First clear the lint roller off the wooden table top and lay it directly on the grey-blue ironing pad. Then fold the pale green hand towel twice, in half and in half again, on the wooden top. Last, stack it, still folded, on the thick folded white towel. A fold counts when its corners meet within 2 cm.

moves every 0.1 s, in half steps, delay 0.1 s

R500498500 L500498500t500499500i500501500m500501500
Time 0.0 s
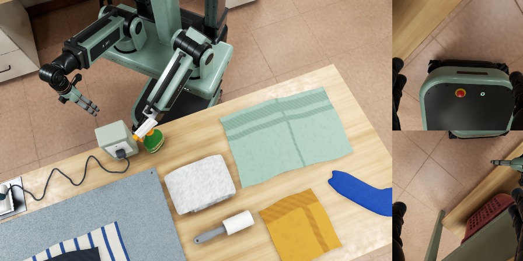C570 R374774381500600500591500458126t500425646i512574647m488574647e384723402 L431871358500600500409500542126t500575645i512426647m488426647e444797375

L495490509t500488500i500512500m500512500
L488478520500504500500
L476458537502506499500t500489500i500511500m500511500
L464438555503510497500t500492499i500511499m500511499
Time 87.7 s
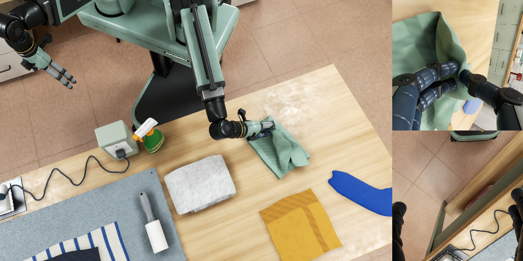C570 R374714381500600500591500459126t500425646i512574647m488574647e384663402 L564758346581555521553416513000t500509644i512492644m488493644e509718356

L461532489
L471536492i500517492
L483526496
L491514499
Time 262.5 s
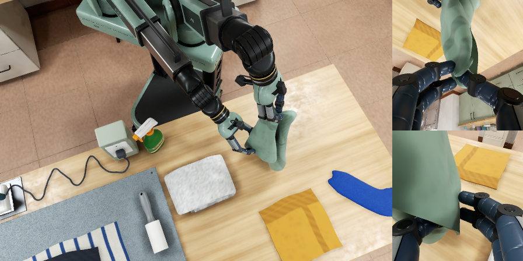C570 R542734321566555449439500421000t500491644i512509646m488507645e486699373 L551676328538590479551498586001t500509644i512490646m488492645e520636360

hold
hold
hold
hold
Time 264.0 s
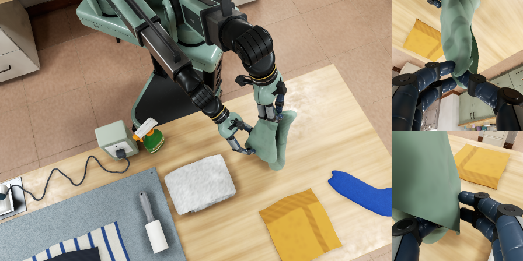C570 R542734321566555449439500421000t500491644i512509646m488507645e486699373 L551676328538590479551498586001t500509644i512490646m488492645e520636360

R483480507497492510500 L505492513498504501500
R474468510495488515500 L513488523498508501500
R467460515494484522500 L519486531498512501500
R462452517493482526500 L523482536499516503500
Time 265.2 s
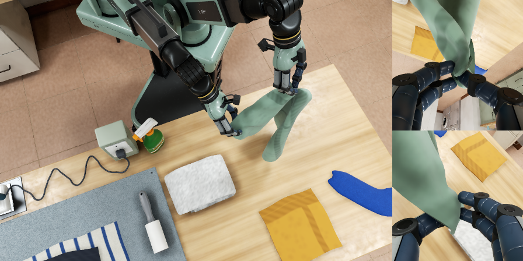C570 R527712331554574460471471409000t500491644i512509645m488506645e480673375 L562671345530590469569502572001t500509644i512490646m488492645e532633378

R475426534492478529500i500487495 L527488552500518500500
R476424537492478529500 L527490552501516502500
R479422540492478529500 L526490554499516503500
R483420543492480529500 L524492555499516503500
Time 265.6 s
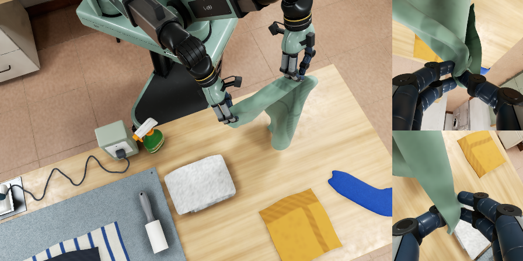C570 R523699337546580462488463408000t500491644i512508646m488506645e480660379 L567669354525590466576503565000t500508643i512489646m488493645e537631387

R488418546492480529500 L522494556498518501500
R492418546492478529500 L521496554498518501500
R494420545492478529500 L521496552498516501500
R494418545492478529500 L521498552498516501500
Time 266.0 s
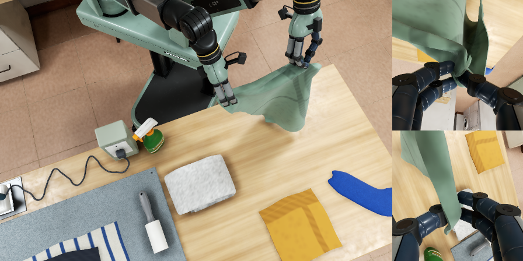C570 R521686345536585463507458410000t500491644i512507645m488506645e484646384 L571669364521590462583505556001t500508643i512489646m488493645e543631396

R497420542493480526500 L519502548500516500500
R502436527494484524500 L520512533503514501500
R507460508495486519500 L520524512506510504500
R512494480t500516492 L519534482510506505500
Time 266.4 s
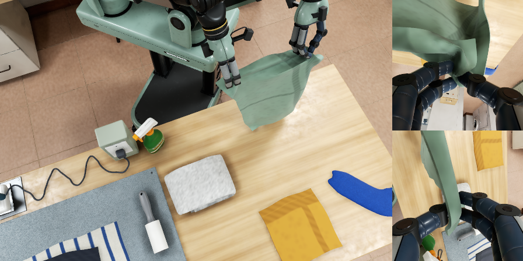C570 R521674351527589463524456413000t500491644i512507645m488506645e489633390 L574670371516590460587506549001t500508643i512488646m488493645e548632404

R516518459 L519538460515504505500
R516536448 L520540447517502504500
R517542444500500500500 L518540443515500505500
R514538449 L517536450512500504500
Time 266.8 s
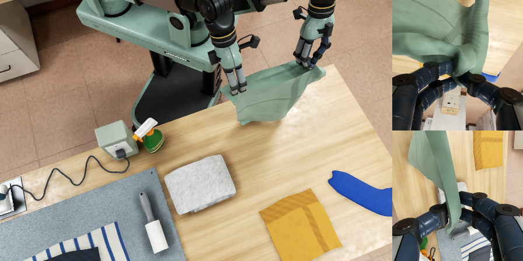C570 R525677345525589463528456414000t500491644i512507645m488506645e493633385 L578677365512594467588505547001t500508643i512488646m488493645e553635397

R511532457 L512530459510500503500
R504518473 L506518476507500502500
hold
R497502497
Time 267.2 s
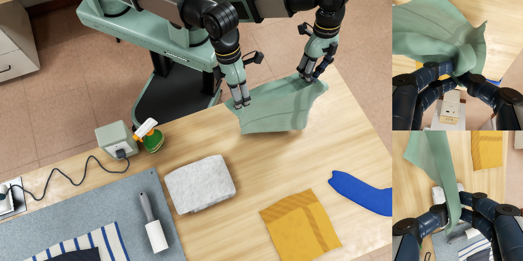C570 R527682339524589463528457414000t500491644i512507645m488506645e496637379 L580682358510596473588504548001t500508643i512488646m488493645e557638387

L498496501
hold
hold
hold
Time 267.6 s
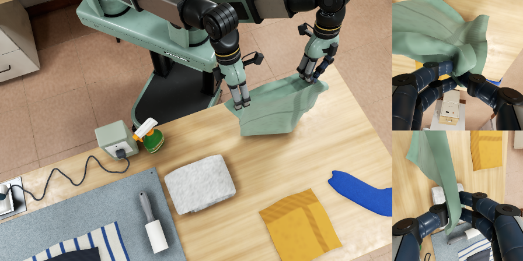C570 R527682339525589462528456414000t500491644i512507645m488506645e496638378 L580682358510596473588504548001t500508643i512488646m488493645e557638387

hold
hold
hold
hold
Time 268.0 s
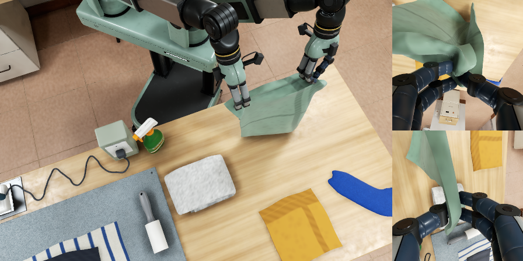C570 R527682339525589462528456414000t500491644i512507645m488506645e496638378 L580682358510596473588504548001t500508643i512488646m488493645e557638387

hold
hold
hold
hold
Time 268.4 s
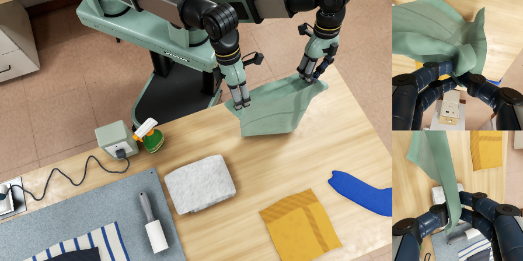C570 R527682339525589462528456414000t500491644i512507645m488506645e496638378 L580682358510596473588504548001t500508643i512488646m488493645e557638387

hold
hold
hold
hold
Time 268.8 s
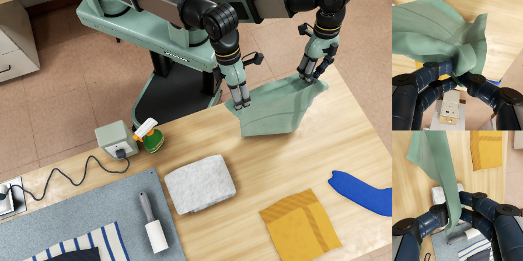C570 R527682339525589462528456414000t500491644i512507645m488506645e496638378 L580682358510596473588504548001t500508643i512488646m488493645e557638387

hold
hold
hold
hold
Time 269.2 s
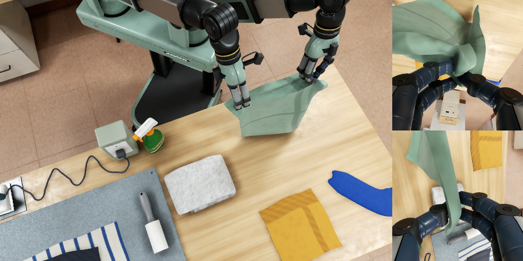C570 R527682339525589462528456414000t500491644i512507645m488506645e496638378 L580682358510596473588504548001t500508643i512488646m488493645e557638387

hold
hold
hold
hold
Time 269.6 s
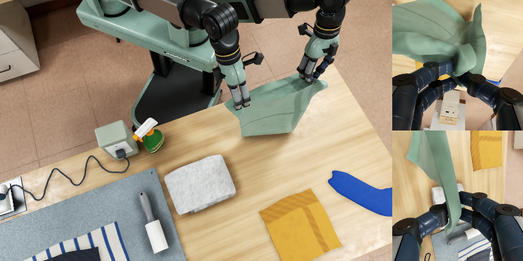C570 R527682339525589462528456414000t500491644i512507645m488506645e496638378 L580682358510596473588504548001t500508643i512488646m488493645e557638387

hold
hold
hold
hold
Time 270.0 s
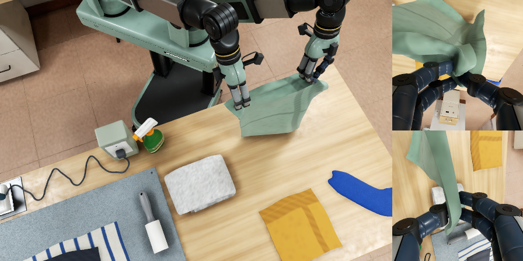C570 R527682339525589462528456414000t500491644i512507645m488506645e496638378 L580682358510596473588504548001t500508643i512488646m488493645e557638387

hold
hold
hold
hold
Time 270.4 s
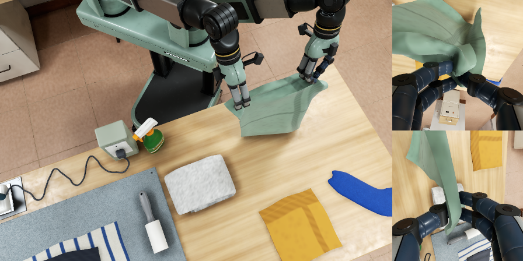C570 R527682339525589462528456414000t500491644i512507645m488506645e496638378 L580682358510596473588504548001t500508643i512488646m488493645e557638387

hold
hold
hold
hold
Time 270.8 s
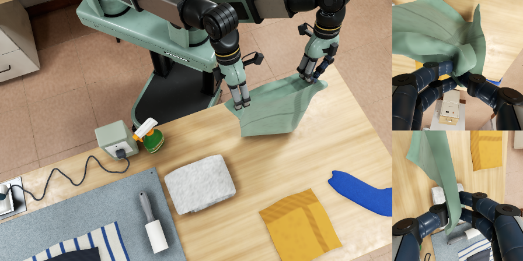C570 R527682339525589462528456414000t500491644i512507645m488506645e496638378 L580682358510596473588504548001t500508643i512488646m488493645e557638387

hold
hold
hold
hold
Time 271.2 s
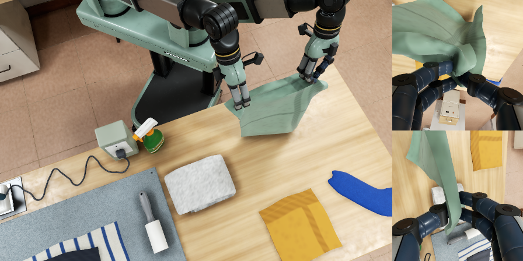C570 R527682339525589462528456414000t500491644i512507645m488506645e496638378 L580682358510596473588504548001t500508643i512488646m488493645e557638387

hold
hold
hold
hold
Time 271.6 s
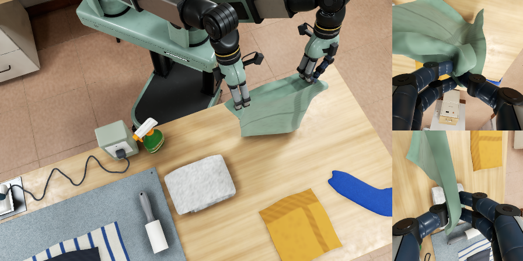C570 R527682339525589462528456414000t500491644i512507645m488506645e496638378 L580682358510596473588504548001t500508643i512488646m488493645e557638387

hold
hold
hold
hold
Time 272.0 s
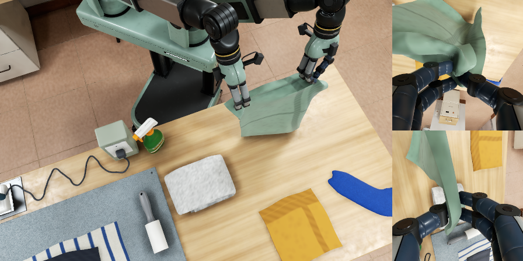C570 R527682339525589462528456414000t500491644i512507645m488506645e496638378 L580682358510596473588504548001t500508643i512488646m488493645e557638387

hold
hold
hold
hold
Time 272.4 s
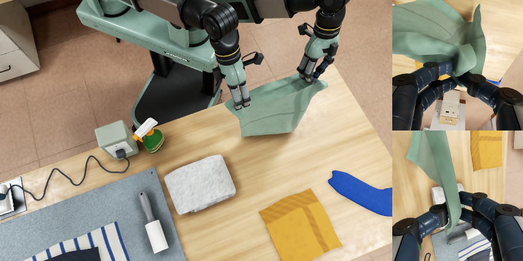C570 R527682339525589462528456414000t500491644i512507645m488506645e496638378 L580682358510596473588504548001t500508643i512488646m488493645e557638387

hold
hold
hold
hold
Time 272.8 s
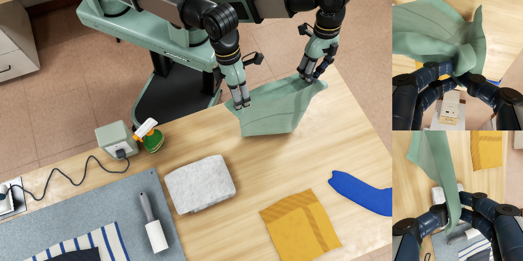C570 R527682339525589462528456414000t500491644i512507645m488506645e496638378 L580682358510596473588504548001t500508643i512488646m488493645e557638387

hold
hold
hold
hold
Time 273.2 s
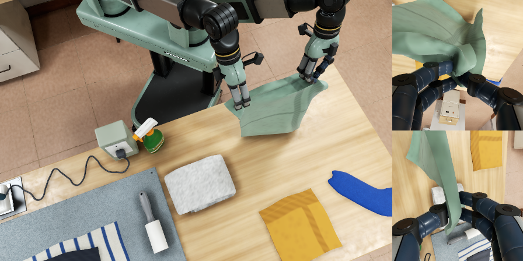C570 R527682339525589462528456414000t500491644i512507645m488506645e496638378 L580682358510596473588504548001t500508643i512488646m488493645e557638387

hold
R490486508 L490498508497500499500
R485472517 L481500516497500497500
R479460528500502500500 L472500526494502496500
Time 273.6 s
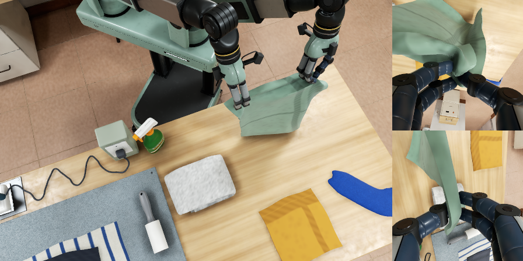C570 R526681339525589462528456414000t500491644i512507645m488506645e496638379 L580682359510596472588505548001t500508643i512488646m488493645e557638387

R477456528 L468502528491502495500
R482462514 L473508513
R490474491 L481516490499502498500
R501496463498500501500 L495524461507502502500
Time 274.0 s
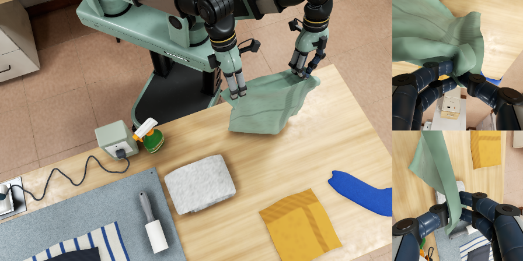C570 R524675343524589462527456414000t500491644i512507645m488506645e494632383 L576683362512594468588505547001t500508643i512488646m488493645e552640393

R510514442497500499500 L507530441510500505500
R516528431 L516534431510500505500
R519536428495502498500 L520536432510500503500
R520540430490502495500 L521538434507500502500
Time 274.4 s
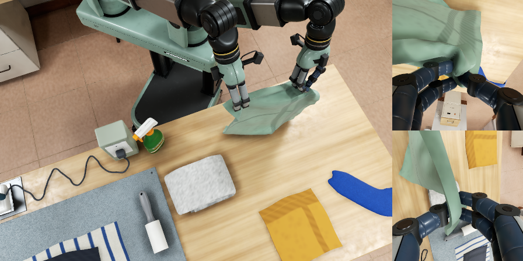C570 R526677334524589461527455415000t500491644i512506645m488506645e495633376 L577689353510596474588504547001t500508644i512488646m488493645e554643384

R520544432484502493500 L520540436504500500500
R521546434484502493500 L520542436504500500500
R519548434483502494500 L521542438
R519548434483502494500 L521544438
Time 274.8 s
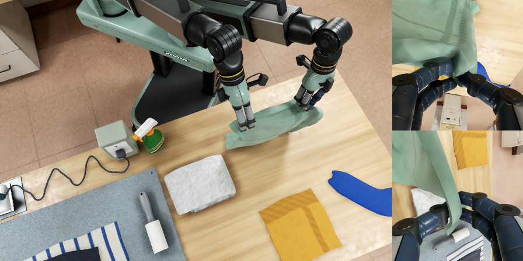C570 R530685322526585454525448418000t500491644i512506645m488506645e498641369 L581696342509597477588503547001t500508644i512488646m488493645e558647373

R520548436482502492500 L521544438502500499500
R519550439482502492500 L520548441
R519552439482502492500 L518550443
R518558441482502492500 L517552446497502499500
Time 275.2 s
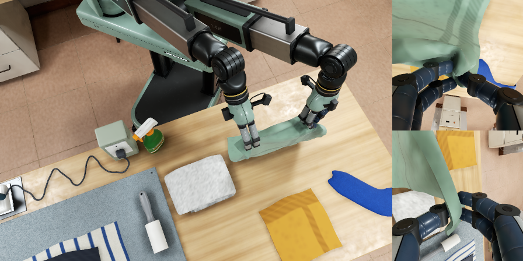C570 R534694311529579446522439423000t500491644i512506645m488506645e501651363 L585704331508597479588503548001t500508644i512488646m488493645e563653362

R517560444479502491500 L518554448495502498500
R516562447479502491500 L519558450492500497500
R516564448479502491500 L517560450492500497500
R515564451479502491500t500516492 L515560451492500497500
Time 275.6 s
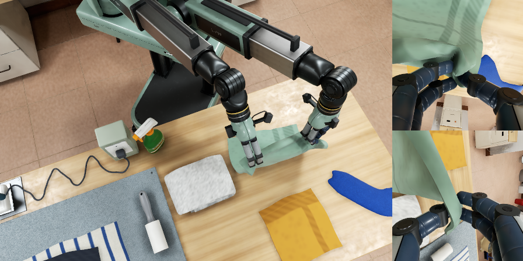C570 R538704301531571437518430430000t500491644i512506645m488506645e503664359 L588714322509597476588503547001t500508644i512488646m488493645e566661355

R515564451480502493500 L514558454492500497500
R512554459483502494500 L512548461492500497500
R509542468485502495500 L511536468
R503524481 L505522481
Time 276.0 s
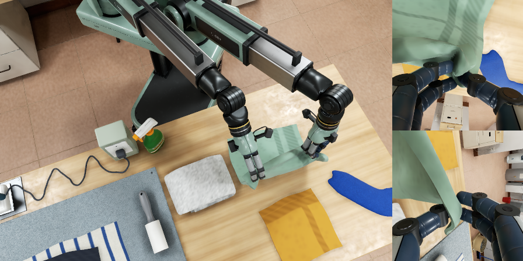C570 R541714293533563429514423438000t500491644i512507645m488506645e505677356 L591724314510596472588504547001t500508644i512488646m488493645e568670350

R501510491495500498500 L501510491497500499500
Rm500488495
hold
L499496503
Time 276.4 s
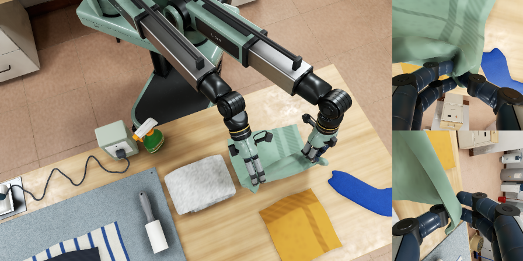C570 R541717291533560427513421441000t500491644i512507645m488506645e505682355 L592727312511595471588504547001t500508644i512488646m488493645e568673349

Ri500488495
hold
R498506501 L505504496504500499500
R501518502502500499500 L512514487509500501500
R502534506t500517491 L522528479514500503500
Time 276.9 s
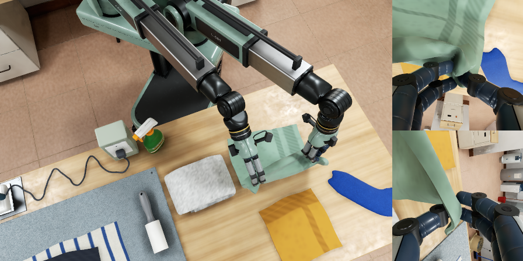C570 R541717291533560427513421441000t500491644i512506646m488506645e505682355 L592726312511595471588504547001t500508644i512488646m488493645e569673349

R504546509 L529536476517502506500
R501550519506498500500 L528538485521502509500
R497546536510498498500 L520536503521506511500
R493538554516498498500 L510530524520508513500
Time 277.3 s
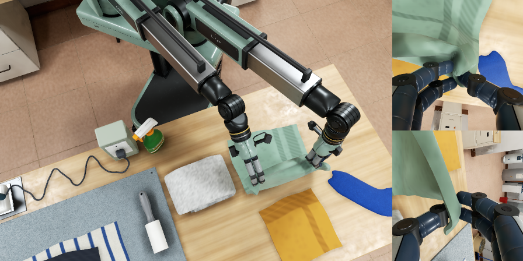C570 R542724293534561428513421440000t500491644i512506646m488506645e506688356 L596732309507598481588503547001t500508644i512488646m488493645e575676340

R487534572522496496500 L501528545520510513500
R485534583526496494500 L496526560521512515500
R483534588526496494500 L493526565522514517500
R483538588526496496500 L491530566522514517500
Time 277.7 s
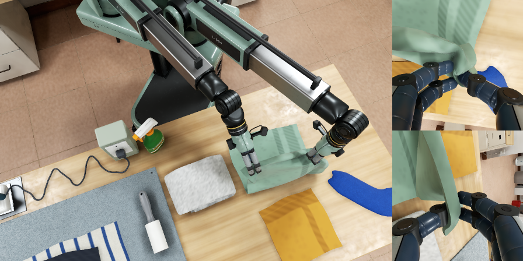C570 R541731304536568436513428432000t500491644i512506646m488506645e503690362 L597738315499600493590504543001t500508644i512488646m488493645e581680338

R484544584525496497500 L489536565522512517500
R484552579523496498500 L488542563521512515500
R484560575520496496500 L487548561519512516500
R485564570520496496500 L489552558519512516500
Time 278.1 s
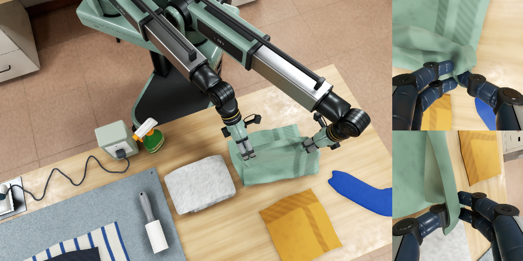C570 R539739318539575447513438423000t500491644i512506646m488506645e499693370 L596744326488599506592509537001t500508644i512488646m488493645e585685341

R486566563518496497500 L490554556519512516500
R487562555516496496500 L489552549518510512500
R490560545 L490546540514508509500
R491556538507498495500 L492544533511506506500
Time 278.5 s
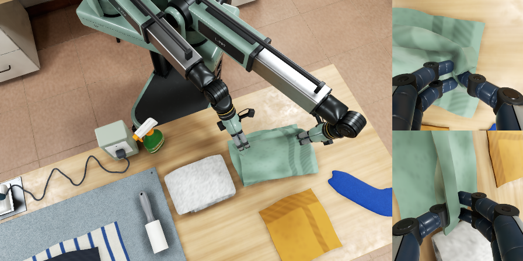C570 R537750330542579455514446417000t500491644i512506646m488506645e495700376 L594754336480596517594514532001t500508644i512488646m488493645e588694343

R493554531 L493542526510504505500
R493552526503500497500 L494542524510504505500
R494548522503500497500 L495536519510504503500
R494536517 L495528515508504503500
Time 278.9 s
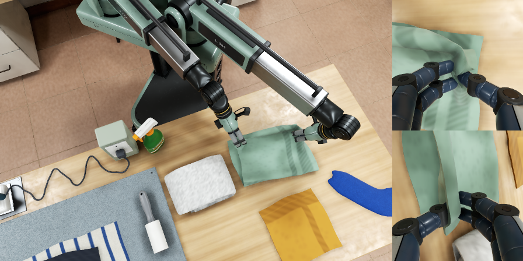C570 R536760335544580458513448415000t500491644i512506646m488506645e493708380 L593761342477594524594515530001t500508644i512488646m488493644e588702344

R495518510501500497500 L497514508
hold
hold
hold
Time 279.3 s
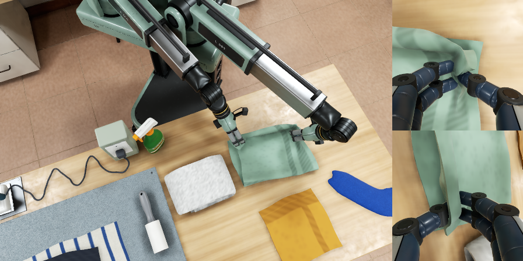C570 R536765338545579459512449415000t500491644i512506646m488506645e492712382 L593765343476593528594516529001t500508644i512488646m488493644e589706344

R498486490498500501500 L501488491497498497500
R501470476496500501500 L502476482494496496500
R504446460495500504500 L505458468488494492500
R505430447493502505500 L505446459486494491500
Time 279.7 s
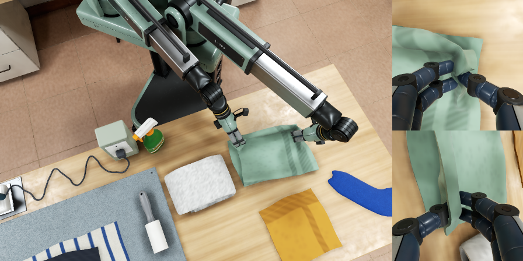C570 R536762336544579458513448416000t500491644i512506646m488506645e492711381 L593763342477594526594515531001t500508644i512488646m488493644e588705344

R505416436491502506500 L508436450485492489500
R507412431490502506500 L508432445484492487500
R507412426487502505500 L509432441482492486500
R509414424483502505500 L510432438479492485500
